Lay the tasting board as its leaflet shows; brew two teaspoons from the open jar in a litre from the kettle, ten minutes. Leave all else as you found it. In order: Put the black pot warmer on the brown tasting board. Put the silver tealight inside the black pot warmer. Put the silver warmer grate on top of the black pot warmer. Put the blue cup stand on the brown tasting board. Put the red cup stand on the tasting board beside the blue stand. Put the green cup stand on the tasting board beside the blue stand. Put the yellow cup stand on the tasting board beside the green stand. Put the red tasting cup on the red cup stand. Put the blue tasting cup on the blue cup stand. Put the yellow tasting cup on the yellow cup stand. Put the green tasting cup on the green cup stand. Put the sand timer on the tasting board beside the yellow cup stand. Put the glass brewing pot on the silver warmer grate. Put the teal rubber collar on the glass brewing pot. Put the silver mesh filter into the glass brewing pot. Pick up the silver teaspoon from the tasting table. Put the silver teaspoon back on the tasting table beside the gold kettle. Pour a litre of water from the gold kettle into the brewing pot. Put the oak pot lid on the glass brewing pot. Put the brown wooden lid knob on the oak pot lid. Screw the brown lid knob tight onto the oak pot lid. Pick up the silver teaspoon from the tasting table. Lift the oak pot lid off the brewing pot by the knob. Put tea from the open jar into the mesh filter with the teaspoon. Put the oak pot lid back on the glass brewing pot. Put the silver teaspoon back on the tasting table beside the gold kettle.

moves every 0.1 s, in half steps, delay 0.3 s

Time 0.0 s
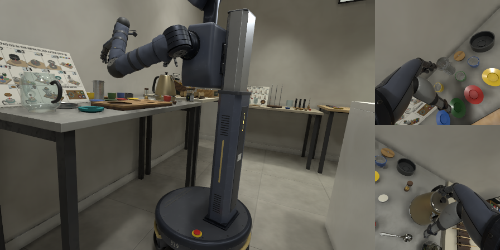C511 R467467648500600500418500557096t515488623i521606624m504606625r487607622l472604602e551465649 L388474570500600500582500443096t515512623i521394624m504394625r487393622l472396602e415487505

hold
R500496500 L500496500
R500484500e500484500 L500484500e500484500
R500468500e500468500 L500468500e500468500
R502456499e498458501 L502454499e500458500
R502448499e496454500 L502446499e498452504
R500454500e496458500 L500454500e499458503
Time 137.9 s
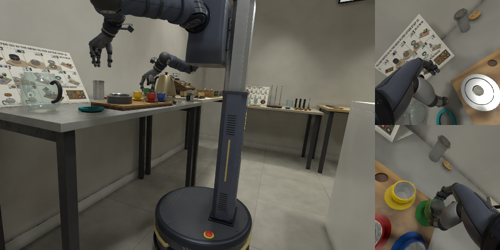C511 R439512576499600500409499542045t515517624i524577625m507577625r490542556l478542551e504469635 L401484497500600500587500450069t515495625i524412625m506411626r490460566l479461560e440444405

R501518502
R501518502
R500514500
R500510500
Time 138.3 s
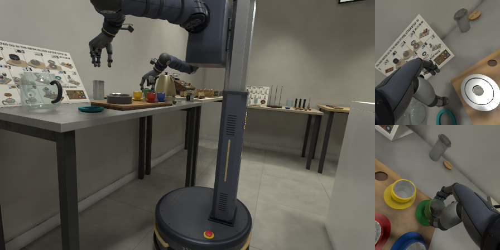C511 R439514577499600501409499542045t515517624i524577625m507577625r490542556l478542551e505470635 L401484497500600500587500450069t515495625i524412625m506411626r490460566l479461560e440444405

R500506500
R500504500
hold
hold
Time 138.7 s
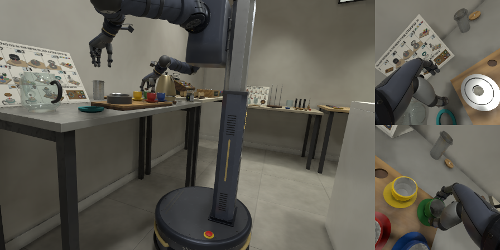C511 R439517577499600500409499542045t515517624i524577625m507577625r490542556l478542551e506471635 L401484497500600500587500450069t515495625i524412625m506411626r490460566l479461560e440444405

Rt500508499i500497500m500496500
Rt500499500i500499500m500499500
Rt500498500i500502500m500501500
Rt500497500i500503500m500503500
Rt500497500i500504500m500504500
Rt500492500i500508500m500508500r500499502l500499501
Rt500491500i500508500m500508500r500497503l501497503
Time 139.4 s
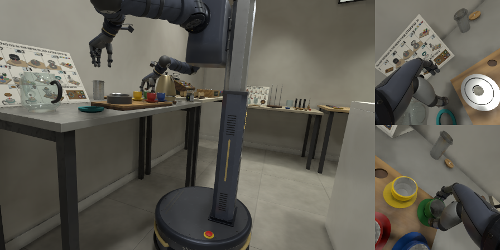C511 R439518577499600500409499542049t515514624i524579625m507579625r490542556l478542551e506471635 L401484497500600500587500450069t515495625i524412625m506411626r490460566l479461560e440444405

Rr500499506l500499504
Rt500497500r500500504l500499503
Rr500499503l500501504
R500498500r500500502l501499504
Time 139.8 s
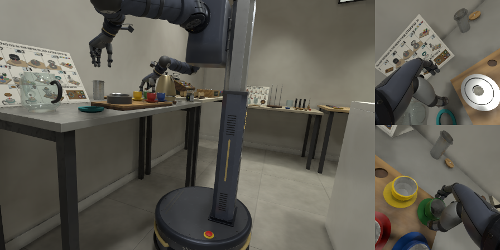C511 R439518577499600500409499542065t515507625i524587625m507587625r490540559l478540553e506471635 L401484497500600500587500450069t515495625i524412625m506411626r490460566l479461560e440444405

Rr500500502l501499504
R500488500r500500502
R500474500r500500502
R501464502r500500502
